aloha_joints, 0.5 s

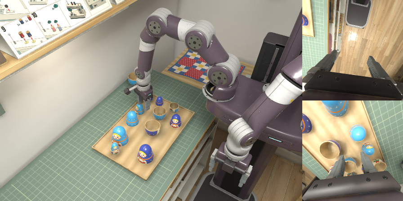R joints 86 45 28 97 2 10 111, 88 -546 125, 0 0 -100, -31 -95 0, 48. L joints -37 25 12 112 0 32 37, 349 -29 299, 0 0 -100, 0 100 0, 94. Torso joints 881. Base. Camera 862 0 1071, -60 -39 -69, -55 84 0
[-0.641, 0.429, 0.214, 1.947, 0.002, 0.553, 0.639, 1.00, 1.497, 0.785, 0.486, 1.692, 0.029, 0.176, 1.933, 0.52, 0.881, 0.000, 0.000, 0.000]

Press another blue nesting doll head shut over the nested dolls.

[-0.642, 0.428, 0.214, 1.948, 0.001, 0.552, 0.641, 1.00, 1.778, 0.809, 0.483, 1.663, 0.000, 0.186, 1.918, 0.52, 0.881, 0.000, 0.000, 0.000]
